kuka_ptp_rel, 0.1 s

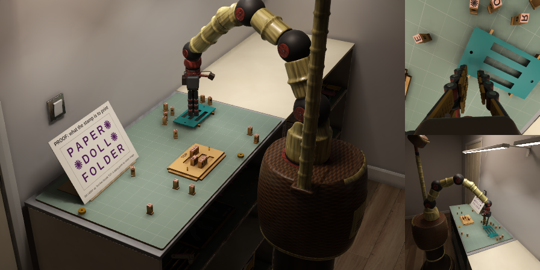R joints 20 27 35 72 0 47 -48, 637 -220 996, -2 1 -100, 46 -89 -2, 19. Torso joints 331. Base. Camera -510 1759 2228, 42 -75 -51, -87 -49 0

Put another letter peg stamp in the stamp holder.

PTP_REL {A1 1.40, A2 3.93, A3 -2.15, A4 -4.21, A5 -0.25, A6 2.57, A7 5.07}
